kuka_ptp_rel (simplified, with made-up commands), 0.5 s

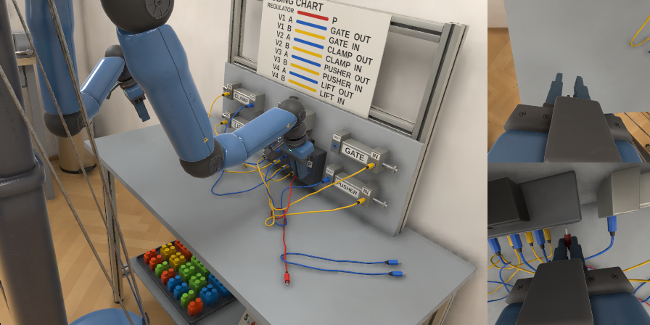R joints -7 18 84 -3 -81 7, 620 -159 91, 35 0 -94, 0 -100 0, 11. L joints 38 -8 122 15 -100 -45, 386 380 128, 34 -7 -94, -19 -98 0, 25. Torso joints 763. Base. Camera -245 -858 702, 59 65 -48, 77 -64 8

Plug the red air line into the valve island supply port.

R: PTP_REL {A1 0.10, A2 2.04, A3 -3.06, A4 0.03, A5 0.98, A6 -0.05}
R: GRIP(0.0)
L: PTP_REL {A1 -0.11, A2 0.10, A3 -0.14, A4 -0.06, A5 0.03, A6 0.08}
